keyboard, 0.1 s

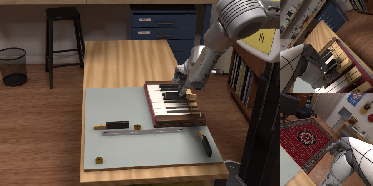R -98 307 1446, 0 100 0, -93 0 -37, 104, tips 9 -10 133, 25 112 135, 7 113 135, -11 113 131. L 184 721 1241, -22 98 0, 13 3 -99, 0, tips 17 -38 134, 17 -61 136, 7 -49 68, -11 -47 60. Camera 810, 2 51 86, 100 -3 0

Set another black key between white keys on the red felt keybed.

L> f2 s1 j1
